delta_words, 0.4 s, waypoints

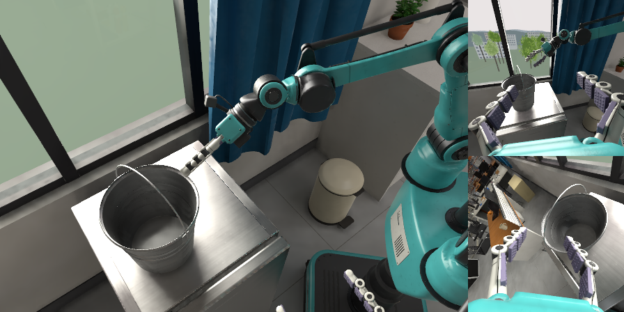R -93 693 517, -71 60 -38, 14 64 75, 80. L 141 610 195, -38 9 92, 90 -22 39, 116. Camera 1978, 1 78 62, 100 -1 0

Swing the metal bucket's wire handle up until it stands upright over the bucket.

R right 21 up 18 away 11 tipaway 0 L left 1 tipaway 0
